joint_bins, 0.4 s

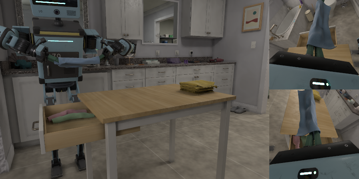R joints 139 47 -128 124 165 1 67, 475 -51 990, 30 85 -43, 82 0 57, 4. L joints 92 70 -72 120 118 -34 99, 479 169 989, 29 -85 -45, -83 1 -55, 6. Torso joints 405. Base. Camera 1630 -149 1017, -87 45 -18, 46 89 -1

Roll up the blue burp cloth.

126 107 132 98 128 88 183 7 134 118 130 98 154 85 146 12 128 128 128 128
